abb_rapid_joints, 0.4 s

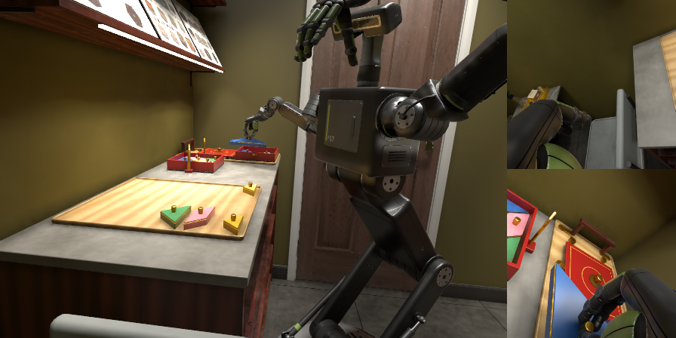R joints 119 141 -86 102 60 -69 4, 94 -747 1000, 3 -21 -98, 62 -76 19, 4, tips 16 38 123, 23 57 125, 6 57 124, -10 43 56, -22 42 51. L joints 7 130 38 113 122 -78 43, 341 253 1276, 0 0 -100, -100 0 0, 96, tips 15 12 123, 21 -106 124, 4 -106 125, -13 -107 122, -28 -104 102. Torso joints 404. Base. Camera 705 789 1196, -38 -90 -22, -93 38 4
T_ROB_R: MoveAbsJ [119.4,140.7,-85.6,101.9,60.1,-69.5,4.5], vmax, fine, tool0;
T_ROB_R: g_MoveTo 3.8;
T_ROB_R: Set_thumb [15.6,38.5,123.3];
T_ROB_R: Set_index [23.4,57.4,125.0];
T_ROB_R: Set_middle [5.8,57.1,124.1];
T_ROB_R: Set_ring [-10.3,43.1,56.2];
T_ROB_R: Set_little [-21.8,41.6,51.1];
T_ROB_L: MoveAbsJ [7.0,130.2,38.0,113.2,122.1,-78.0,43.0], vmax, fine, tool0;
T_ROB_L: g_MoveTo 96.0;
T_ROB_L: Set_thumb [15.0,12.0,123.1];
T_ROB_L: Set_index [21.1,-105.7,124.2];
T_ROB_L: Set_middle [4.0,-106.2,125.3];
T_ROB_L: Set_ring [-12.6,-106.9,121.5];
T_ROB_L: Set_little [-28.2,-104.4,102.2];
Set_torso [403.8];
Set_base [0.0,0.0,0.0];

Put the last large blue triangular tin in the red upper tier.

T_ROB_R: MoveAbsJ [119.3,140.3,-84.1,89.4,58.8,-65.6,-0.1], vmax, fine, tool0;
T_ROB_R: g_MoveTo 0.0;
T_ROB_R: Set_thumb [16.0,52.5,118.2];
T_ROB_R: Set_index [22.4,50.6,122.8];
T_ROB_R: Set_middle [5.7,51.2,121.5];
T_ROB_R: Set_ring [-10.6,42.6,55.7];
T_ROB_R: Set_little [-21.4,41.6,51.1];
T_ROB_L: MoveAbsJ [7.0,130.2,38.0,113.0,122.2,-78.1,42.9], vmax, fine, tool0;
